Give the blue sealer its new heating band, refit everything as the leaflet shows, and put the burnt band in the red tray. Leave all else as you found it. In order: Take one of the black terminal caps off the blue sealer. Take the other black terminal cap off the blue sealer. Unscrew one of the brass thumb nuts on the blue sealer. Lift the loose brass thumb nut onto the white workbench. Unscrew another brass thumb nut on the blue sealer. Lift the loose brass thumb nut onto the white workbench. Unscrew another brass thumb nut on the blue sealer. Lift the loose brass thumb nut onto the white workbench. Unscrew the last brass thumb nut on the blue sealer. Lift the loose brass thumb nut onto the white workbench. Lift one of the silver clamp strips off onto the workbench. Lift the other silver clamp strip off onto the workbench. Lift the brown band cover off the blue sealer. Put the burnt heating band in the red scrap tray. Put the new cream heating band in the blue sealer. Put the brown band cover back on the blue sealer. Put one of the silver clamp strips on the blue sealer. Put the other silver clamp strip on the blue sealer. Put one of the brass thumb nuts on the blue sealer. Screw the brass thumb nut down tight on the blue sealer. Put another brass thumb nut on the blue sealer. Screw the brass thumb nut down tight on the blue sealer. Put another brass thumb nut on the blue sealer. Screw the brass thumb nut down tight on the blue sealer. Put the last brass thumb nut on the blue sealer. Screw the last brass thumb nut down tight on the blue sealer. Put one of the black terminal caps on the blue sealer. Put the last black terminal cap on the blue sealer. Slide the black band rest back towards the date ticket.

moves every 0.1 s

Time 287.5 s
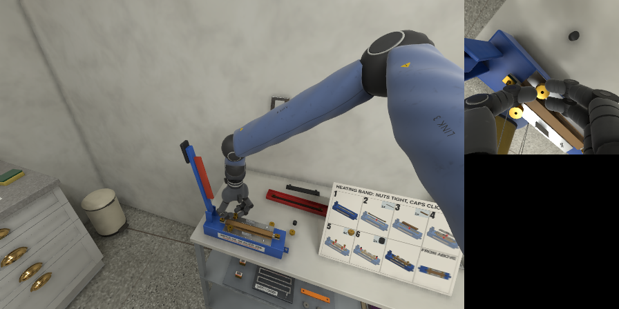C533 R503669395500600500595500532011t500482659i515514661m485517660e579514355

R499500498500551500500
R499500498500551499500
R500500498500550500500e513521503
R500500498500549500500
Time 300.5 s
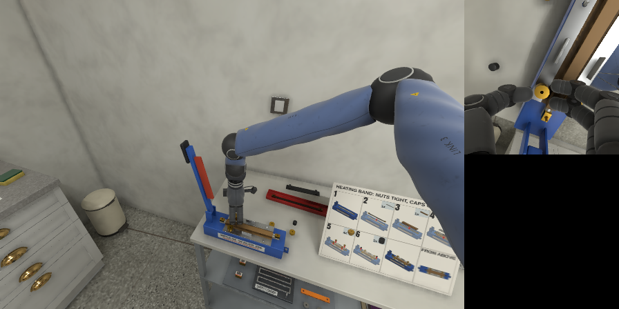C533 R504670395500600500513500401025t500475658i515523660m485523660e590530357

R499499499500452500500
R498498499500452500500e486480498
R499498499500451500500
R499498500500451500500
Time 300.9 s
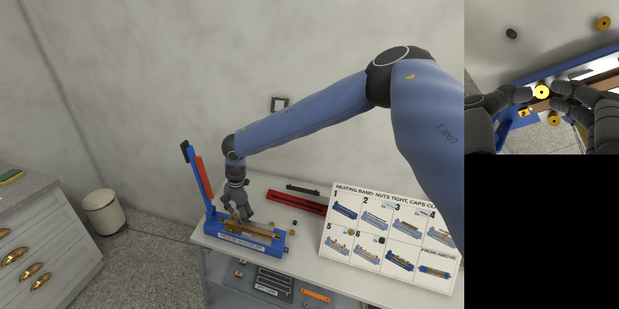C533 R504670395500600500578500437025t500475658i515523660m485523660e584520356

R499499499500451500500
R499499499500451500500e485482497
R499498499500451500500
R499498499500451500500
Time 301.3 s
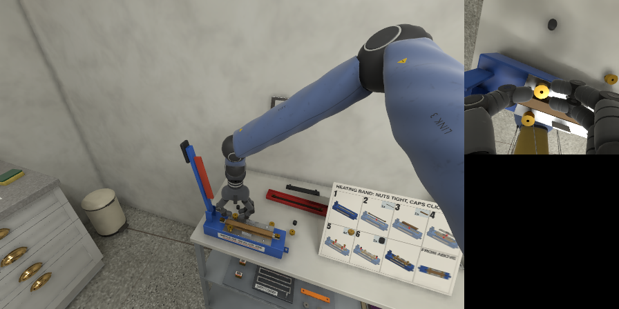C533 R504670395500600500600500509025t500475658i515523660m485523660e577512355

R499499500500450500500
R499499500500449500500e477483496
R499498499500449500500
R499498499500456500500
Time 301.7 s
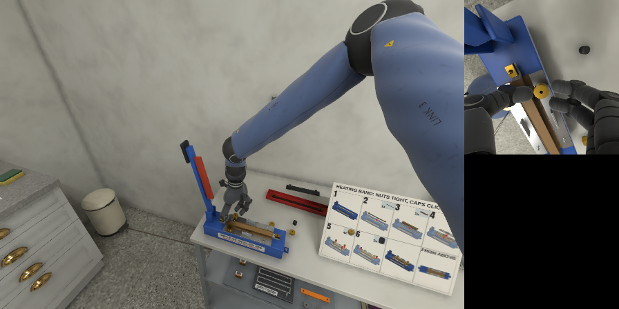C533 R504670395500600500565500576025t500475658i515523660m485523660e568503353

R499499499500475500500
hold
hold
hold
